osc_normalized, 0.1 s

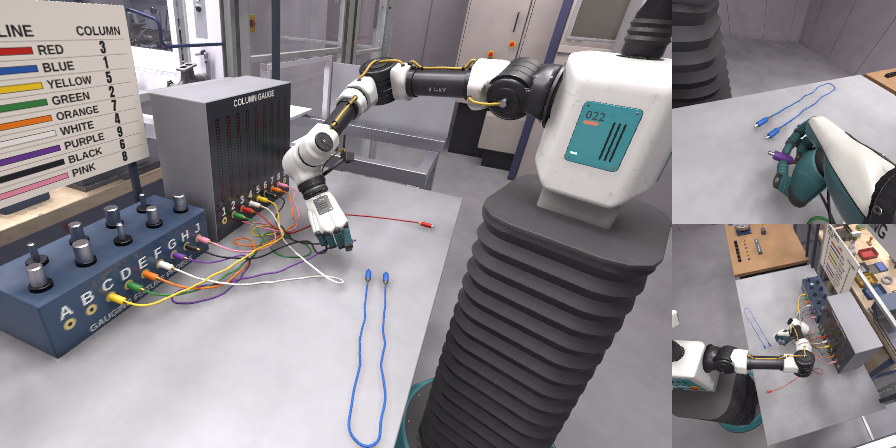R 287 -376 45, -33 19 -93, 51 86 0, 2, tips 18 34 106, 18 57 108, 7 44 63, -10 42 57, -22 41 51. Base. Camera 878 79 515, -67 -56 -48, -67 74 8

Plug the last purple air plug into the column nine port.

[0.006, 0.000, 0.008, 0.001, 0.000, -0.007, 1.00, 0.000, 0.000, 0.000, 0.000, 0.000, 0.000, 0.000, 0.000, 0.000, 0.000, 0.000, 0.000, 0.000, 0.000, 0.000, 0.000, 0.000, 0.000]
